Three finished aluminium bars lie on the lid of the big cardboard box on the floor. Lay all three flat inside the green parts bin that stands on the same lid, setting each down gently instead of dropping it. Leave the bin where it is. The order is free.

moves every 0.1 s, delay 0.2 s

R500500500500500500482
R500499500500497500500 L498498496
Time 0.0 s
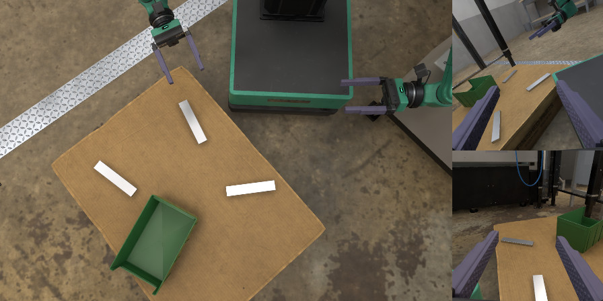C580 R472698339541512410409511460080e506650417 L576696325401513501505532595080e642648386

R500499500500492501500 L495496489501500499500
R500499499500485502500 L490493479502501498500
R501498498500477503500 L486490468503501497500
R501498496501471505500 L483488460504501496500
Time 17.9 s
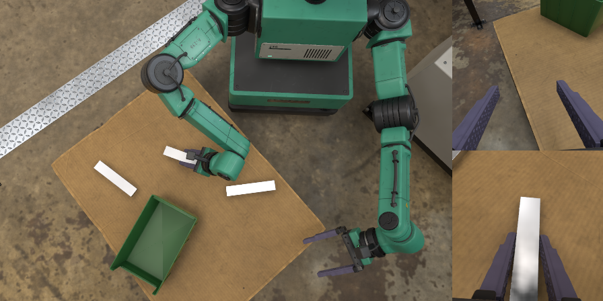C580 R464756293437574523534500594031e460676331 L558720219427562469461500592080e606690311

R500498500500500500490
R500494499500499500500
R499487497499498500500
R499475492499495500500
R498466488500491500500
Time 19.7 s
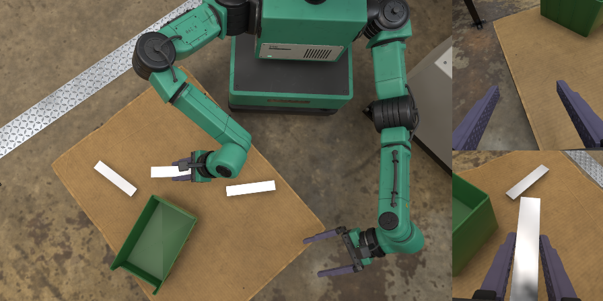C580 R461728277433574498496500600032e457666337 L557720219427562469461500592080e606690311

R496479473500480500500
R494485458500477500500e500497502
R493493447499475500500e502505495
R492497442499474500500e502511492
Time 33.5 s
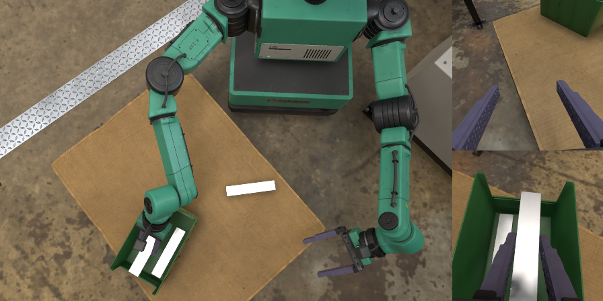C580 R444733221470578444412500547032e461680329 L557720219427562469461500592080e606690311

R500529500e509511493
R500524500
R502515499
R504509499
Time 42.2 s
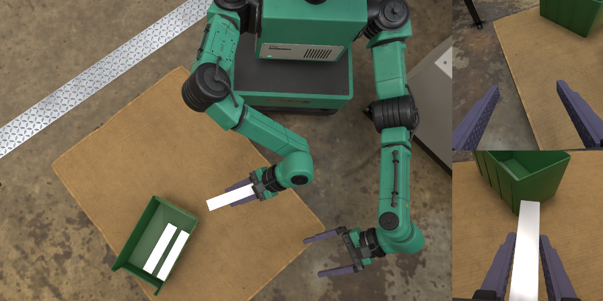C580 R502729259430566473464500593032e488666318 L558720219427562469461500592080e606690311

R500495501
R499488500
R496481498500499500500
R489477495500497500500
R479479489499493500500
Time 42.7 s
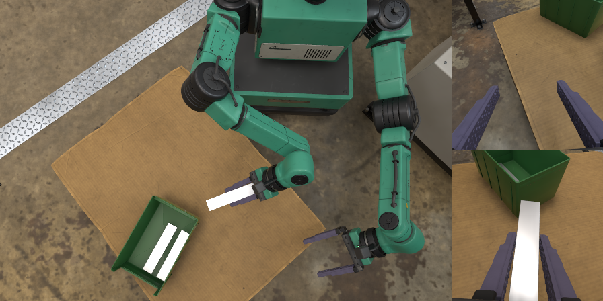C580 R502727259430566472464500593032e487665319 L558720219427562469461500592080e606690311

R468487483499490500500e474492513
R461494479500487500500
R458497477500486500500
R456498476500485500500e465512516
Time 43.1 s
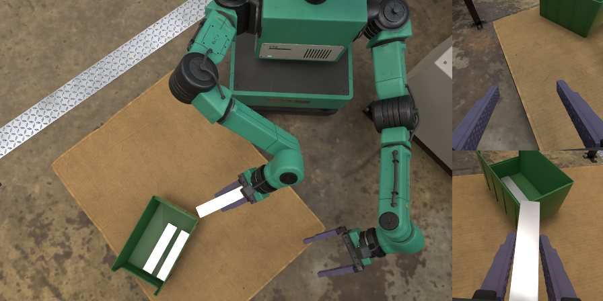C580 R493719254433566466455501589032e479661323 L558720219427562469461500592080e606690311

R456498476499485500500e464518518
R456499476499485500500e468520518
R456499476499485501500
R456499476499485501500
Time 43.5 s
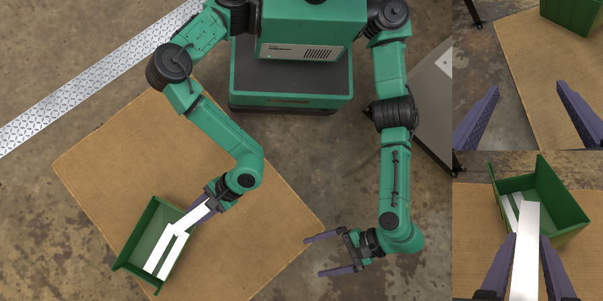C580 R474719244442566453437500578032e465665330 L558720219427562469461500592080e606690311

R456498476499485500500e483514514
R457498477499485500500
R458498478499486500500
R465497481499489500500
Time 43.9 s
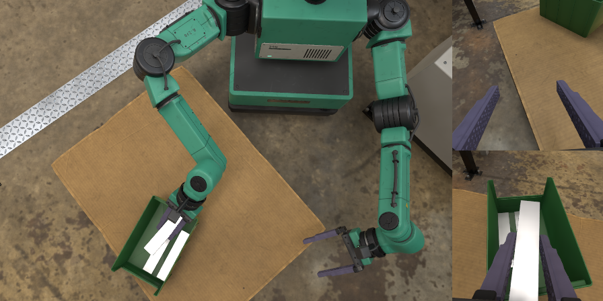C580 R456719233453566441422500562032e455671337 L558720219427562469461500592080e606690311

R476497487499492501500
R487498493499495501500
R495498497
hold
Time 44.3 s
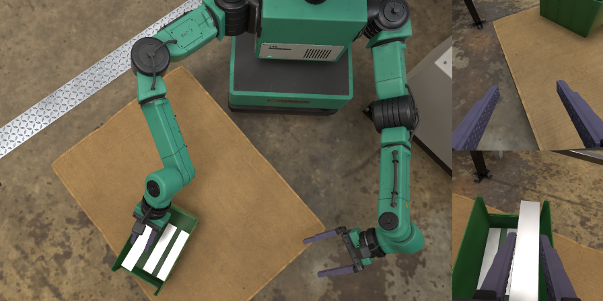C580 R441719225464566434412500548032e453674339 L558720219428562469461500592080e606690311

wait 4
R501498501
hold
hold
R501498500
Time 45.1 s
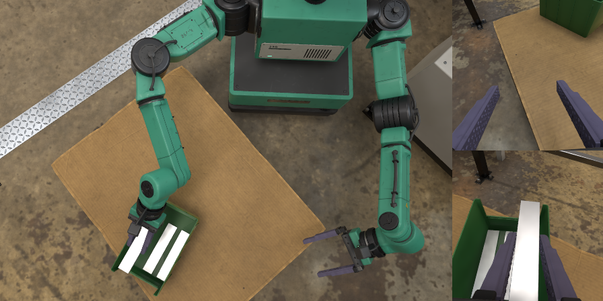C580 R439719224465565433411500547032e453674338 L558720219427562469461500592080e606690311

hold
R501499501
R500504501502500500500
R500511500504500501500
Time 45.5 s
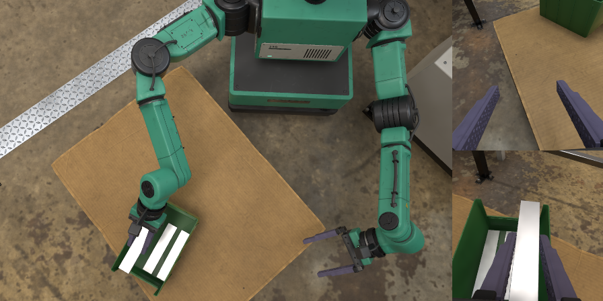C580 R439719224465565433412500547032e453674338 L558720219427562469461500592080e606690311

R500520500507500502500
R500528500510500502500
R500532500511500502500
R499532501510500501500
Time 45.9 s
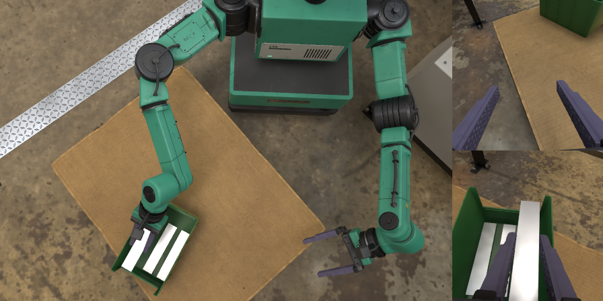C580 R439726224464570439412495546032e455675336 L558720219428562469461500592080e606690311

R498531502509501501500
R499529502509501501500
R499525502507501501500
R499520502504501500500
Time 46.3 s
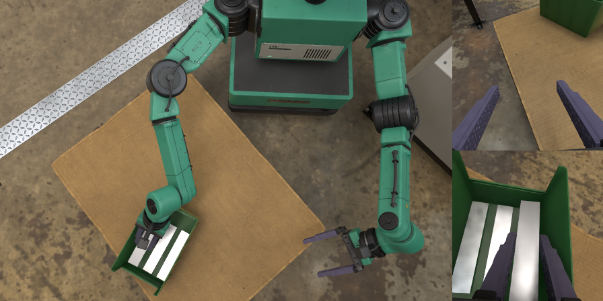C580 R439741224463578450412487546032e462679329 L558720219428562469461500592080e606690311

R500512501502500500500
R501506501
R500501501
hold
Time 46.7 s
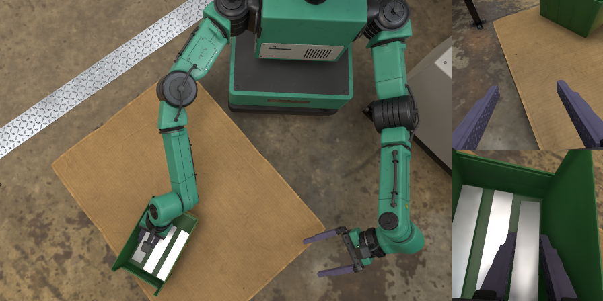C580 R438749224462581455412484545032e468684324 L558720219428562469461500592080e606690311

hold
hold
R500500501
R500503501
R500505501
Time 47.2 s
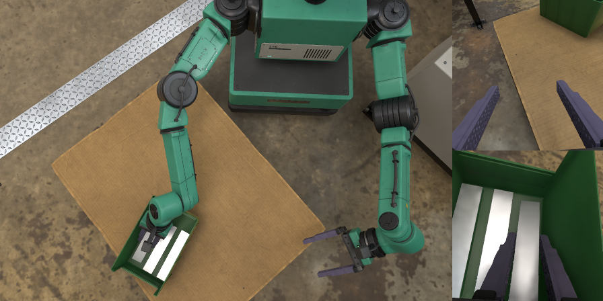C580 R438749224462581455412484545032e468685324 L558720219427562469461500592080e606690311

R501507502
R501509502501501500500
R502508501
R503504500
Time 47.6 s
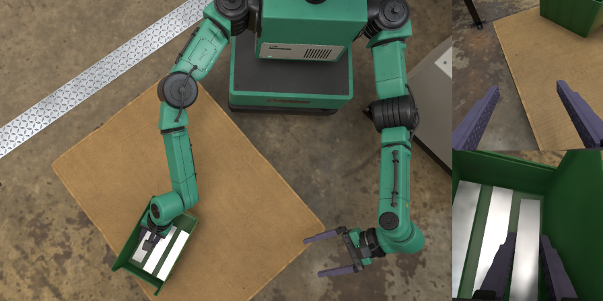C580 R438752225462580455412484545032e468686324 L558720219427562469461500592080e606690311

R502502500
R502502501
hold
hold
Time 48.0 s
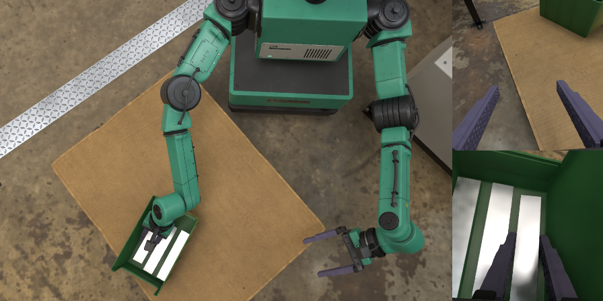C580 R439754224461581455413484546032e470688323 L558720219427562469461500592080e606690311

R501500501501499500514
R501500501501499500504
hold
hold
hold
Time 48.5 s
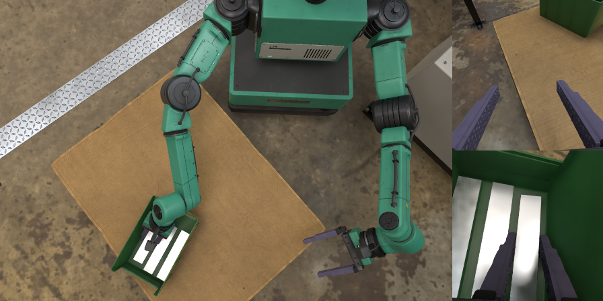C580 R439754224461580455413483546034e470688323 L558720219427562469461500592080e606690311

R502496501
R502491501e500491500
R502479500499500499500e498487501
R503466499499500498500 Le498500500
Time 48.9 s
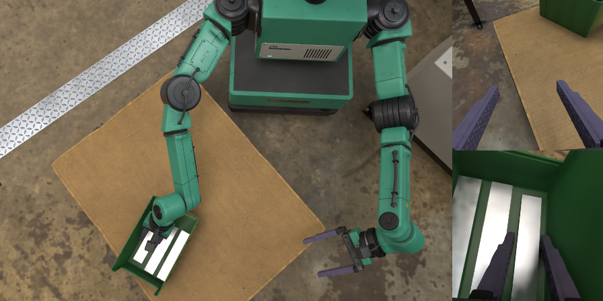C580 R439754224461581456413483545036e470687323 L558720219427562469461500592080e606690311

R503456499499500497500e494481505
R504451498498500496500e495477505
R503442499497500495500e496475505
R505445502497500496500
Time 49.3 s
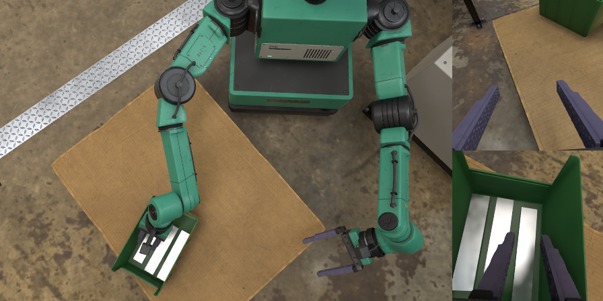C580 R440739223464581454412487546036e467681325 L558720219427562470461500592080e606691311

R508450511494500497500
R510457521491500499540
R512466532489500501540
R515474537488500503540
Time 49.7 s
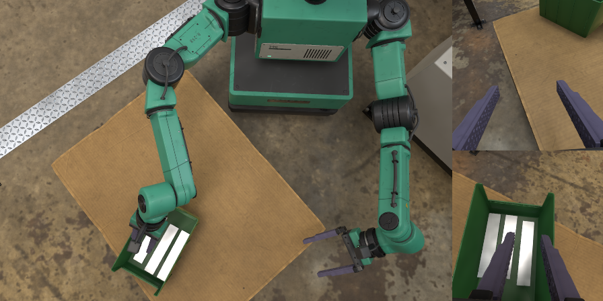C580 R443717226468579448411495546036e462671330 L558720219427562470461500592080e606690311

R514482531490500502534
R510489520493500501500
R505495510
hold
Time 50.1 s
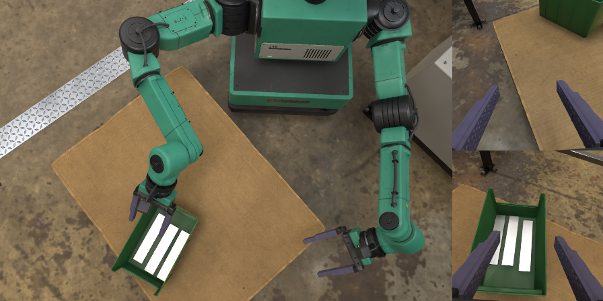C580 R449706240466569436411500546080e448670348 L558720219427562469461500592080e606690311

R500499501500500500500
hold
hold
hold
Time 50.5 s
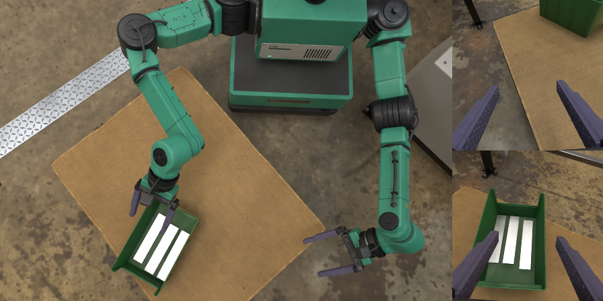C580 R449706241466567435411500546080e446671351 L558720219427562469461500592080e606690311

hold
hold
hold
R501499500
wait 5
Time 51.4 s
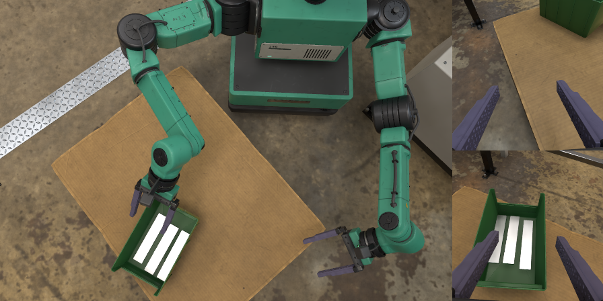C580 R449706241466567435411500546080e446671351 L558720219427562469461500592080e606690311

hold
hold
hold
hold
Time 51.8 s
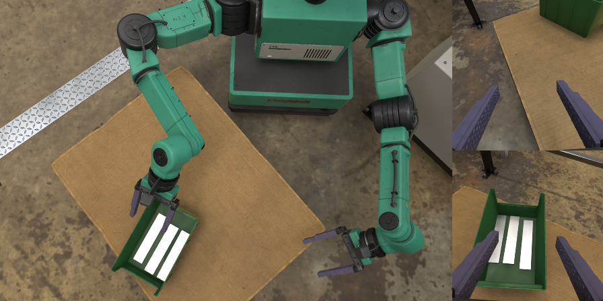C580 R449706241466567435411500546080e446671351 L558720219427562469461500592080e606690311

done
